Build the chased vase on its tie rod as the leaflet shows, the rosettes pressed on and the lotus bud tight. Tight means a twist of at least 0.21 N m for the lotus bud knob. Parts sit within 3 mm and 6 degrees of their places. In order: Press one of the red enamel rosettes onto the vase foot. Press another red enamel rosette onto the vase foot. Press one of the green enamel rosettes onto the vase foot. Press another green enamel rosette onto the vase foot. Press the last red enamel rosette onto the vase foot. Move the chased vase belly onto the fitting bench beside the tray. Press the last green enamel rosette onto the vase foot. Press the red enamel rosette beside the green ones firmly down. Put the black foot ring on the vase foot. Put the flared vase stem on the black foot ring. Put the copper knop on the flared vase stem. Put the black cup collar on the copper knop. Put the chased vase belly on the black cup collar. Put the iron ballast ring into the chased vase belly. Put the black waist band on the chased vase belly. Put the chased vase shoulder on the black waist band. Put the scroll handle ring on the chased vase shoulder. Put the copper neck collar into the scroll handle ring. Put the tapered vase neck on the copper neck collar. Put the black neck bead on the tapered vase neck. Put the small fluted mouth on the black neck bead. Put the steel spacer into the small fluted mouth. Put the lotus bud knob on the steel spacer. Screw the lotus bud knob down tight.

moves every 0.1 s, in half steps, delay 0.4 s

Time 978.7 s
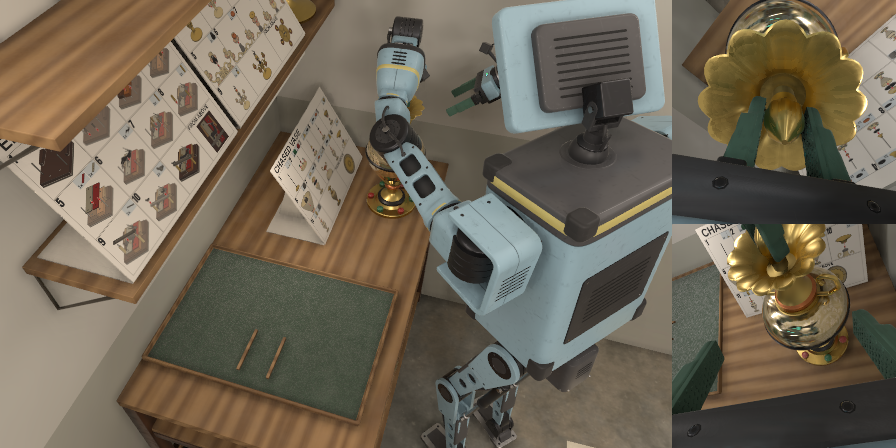C547 R576714562422561512527517595109e672735562 L543722570498600501404499474031e533695499

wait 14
L500500500500500500517
hold
hold
hold
hold
hold
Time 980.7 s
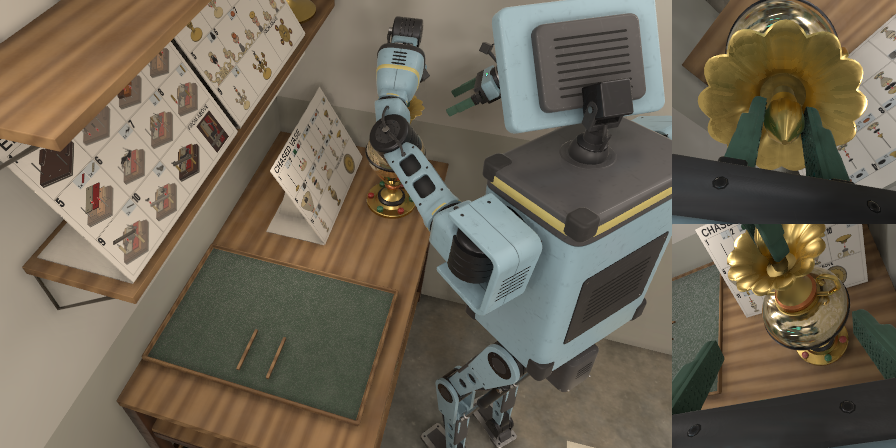C547 R576714562422561512527517595109e672735562 L543722570498600501404499474037e533695499

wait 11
L500500500500492500500
L500500500500470500500
L500500500500448500500
L500500500500440500500
L500500500501438502500
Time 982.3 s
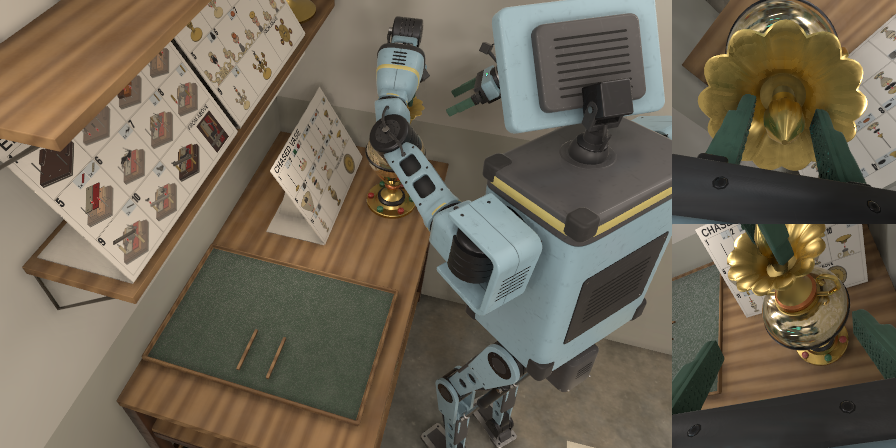C547 R576714562422561512527517595109e672735562 L543722570498600501404499472047e533695499

L500500500501438502500
L500500500500440500500
L500500500502440499500
L502500499502438499500
